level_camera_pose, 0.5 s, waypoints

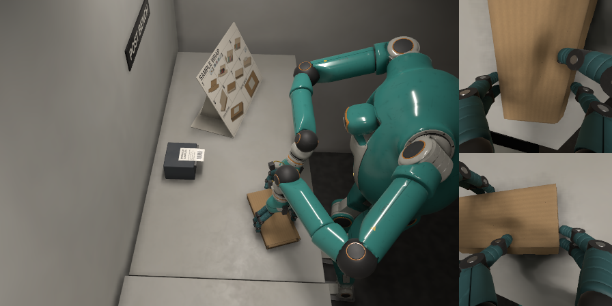R 170 1105 801, -36 90 -24, -28 15 95, 76, tips 0 -47 146, 12 46 147, -12 46 147. L 164 1116 697, -5 100 -2, 96 5 28, 113, tips 0 66 145, 12 -63 146, -12 -64 146. Base. Camera 1141, 1 74 67, 100 -1 0
R542776450464590476472515595076t500500500i500500500m500500500 L541779424495600498596505528113t500500500i500500500m500500500 B500500500

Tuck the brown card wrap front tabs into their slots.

R542778450464590476472515595073m500495500 L541779424493600498596507528098t500498501i500503501m500502501
